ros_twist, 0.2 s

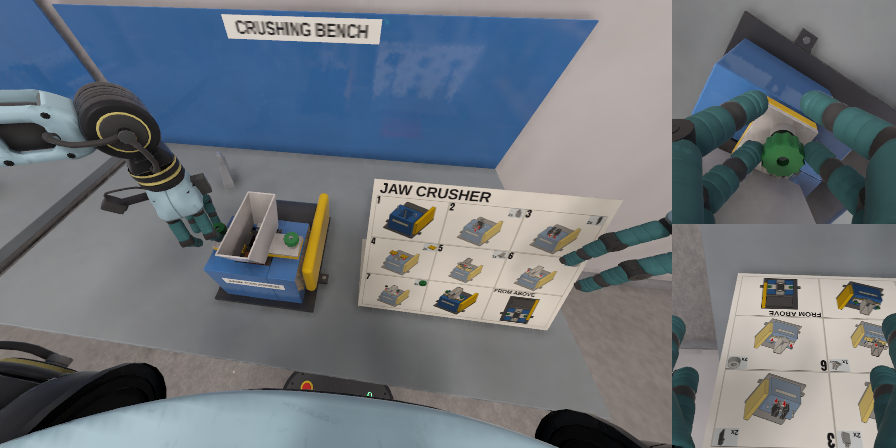R 283 -367 271, 0 0 -100, 0 100 0, 112, tips 19 -66 131, 19 66 131, -19 66 131, -19 -66 131. L 356 281 187, 0 0 -100, 87 49 0, 18, tips 19 17 131, 19 -17 131, -19 -21 132, -19 20 132. Camera 124 8 543, 61 5 -79, 9 -100 0

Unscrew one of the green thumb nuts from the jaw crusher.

right_twist: {linear: {x: 0.000, y: 0.000, z: 0.000}, angular: {x: 0.00, y: 0.00, z: 0.00}}
right_gripper: {position: 0.112}
right_thumb: {thumb_x: 0.000, thumb_y: 0.000, thumb_z: 0.000}
right_index: {index_x: 0.000, index_y: 0.000, index_z: 0.000}
right_middle: {middle_x: 0.000, middle_y: 0.000, middle_z: 0.000}
right_ring: {ring_x: 0.000, ring_y: 0.000, ring_z: 0.000}
left_twist: {linear: {x: -0.001, y: -0.007, z: 0.001}, angular: {x: 0.00, y: 0.00, z: 0.22}}
left_gripper: {position: 0.018}
left_thumb: {thumb_x: 0.000, thumb_y: 0.000, thumb_z: 0.000}
left_index: {index_x: 0.000, index_y: 0.000, index_z: 0.000}
left_middle: {middle_x: 0.000, middle_y: 0.005, middle_z: -0.003}
left_ring: {ring_x: 0.000, ring_y: -0.006, ring_z: -0.002}
